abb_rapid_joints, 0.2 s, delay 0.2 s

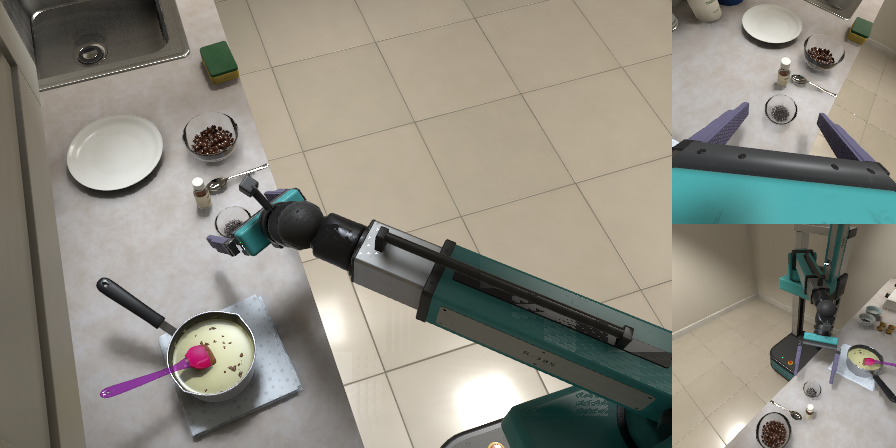R joints -46 90 90 -18 -51 -153, 636 517 78, 61 29 -74, 43 -90 1, 128. Torso joints 665. Camera -50 545 1167, 49 -15 -86, -31 -95 -1
MoveAbsJ [-46.1,90.1,90.1,-18.0,-51.0,-153.2], vmax, fine, tool0;
g_MoveTo 128.0;
Set_torso [664.8];

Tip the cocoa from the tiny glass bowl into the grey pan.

MoveAbsJ [-45.9,89.7,93.8,-16.8,-50.3,-154.7], vmax, fine, tool0;
